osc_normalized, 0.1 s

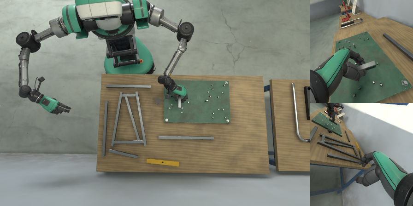R 584 -359 166, 27 32 -91, 58 70 42, 40, tips 15 19 124, 24 74 125, 6 74 125, -10 40 66, -21 39 59. L 658 359 97, 42 -3 -90, -18 -98 -5, 14, tips 15 -31 124, 23 -60 126, 7 -61 125, -10 -43 56, -22 -42 51. Base. Camera 781 164 1200, -12 2 -99, 18 98 0

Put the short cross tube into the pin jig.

[0.000, 0.000, 0.000, 0.000, 0.000, 0.000, 0.16, 0.000, 0.000, 0.000, 0.000, 0.000, 0.000, 0.000, 0.000, 0.000, 0.000, 0.000, 0.000, 0.000, 0.000, 0.000, 0.000, 0.000, 0.000, 0.000, 0.000, 0.000, 1.00, 0.000, 0.000, 0.000, 0.000, 0.000, 0.000, 0.000, 0.000, 0.000, 0.000, 0.000, 0.000, 0.000, 0.000, 0.000, -0.015, -0.059, 0.008]
